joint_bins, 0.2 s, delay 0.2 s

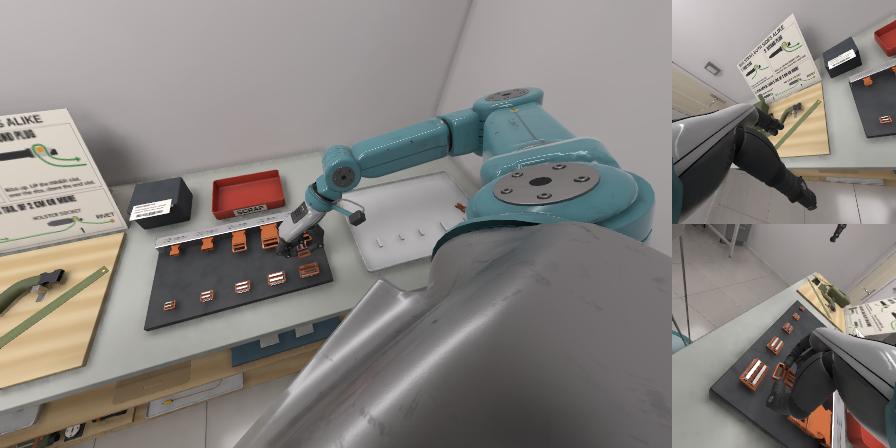R joints 61 75 -79 125 81 -43 -12, 360 -227 53, -8 2 -100, 51 86 -3, 12, tips 18 28 107, 18 64 108, 6 44 63. L joints 52 36 -24 129 41 -115 44, 462 226 227, 0 0 -100, -100 0 0, 96, tips 15 12 123, 21 -106 124, 4 -106 125. Torso joints 330. Base. Head -49 52. Camera 110 -57 529, 41 -47 -78, -75 -66 0

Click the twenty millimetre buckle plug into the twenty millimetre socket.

133 106 130 114 123 118 140 0 128 128 128 128 128 128 128 128 128 128 128 128 128 128 128 128 255 128 128 128 128 128 128 128 128 128 128 128 128 128 128 128
